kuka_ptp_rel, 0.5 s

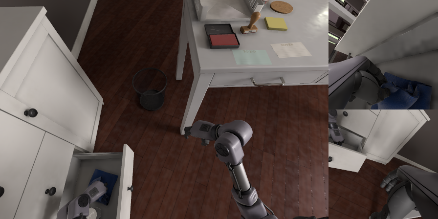R joints -11 10 139 30 -94 -24, 355 -223 487, 0 0 -100, 76 64 0, 60, tips 15 9 125, 24 84 125, 5 84 125, -11 40 66, -27 37 60. L joints -13 16 86 48 -54 -91, 332 317 192, 20 18 -96, -35 93 10, 1, tips 17 -39 124, 21 -57 126, 5 -54 124, -12 -43 56, -28 -40 51. Torso joints 50. Base. Head -20 62. Camera 221 -22 1145, 44 -16 -88, -34 -94 0

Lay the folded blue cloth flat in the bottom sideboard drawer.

R: PTP_REL {A1 -0.05, A2 0.14, A3 0.02, A4 0.08, A5 0.07, A6 0.08}
R: GRIP(60.2)
L: PTP_REL {A1 2.29, A2 0.16, A3 -5.84, A4 9.53, A5 -2.75, A6 0.56}
L: GRIP(0.0)
